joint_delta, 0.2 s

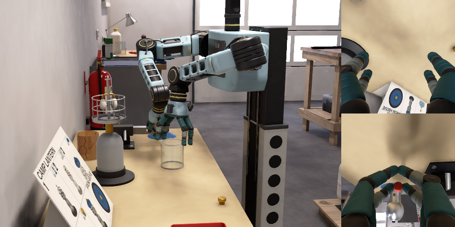R joints 88 15 -119 106 -95 91 -75, 332 -120 91, -8 -49 -87, 98 -20 2, 0, tips 18 -6 131, 19 7 130, -19 14 131, -19 -15 131. L joints 111 68 -127 136 -107 75 -163, 364 250 166, 13 10 -99, -60 80 0, 99, tips 19 58 131, 19 -57 131, -19 -57 132, -19 57 131. Torso joints 724. Base. Camera 783 1776 614, -25 -94 -22, -97 26 0

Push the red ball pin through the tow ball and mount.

R494502494505489490475501t500502499i500497498m500493498r500506498 L500500500500500500500499t500499500i500501500r500500500 B500500500
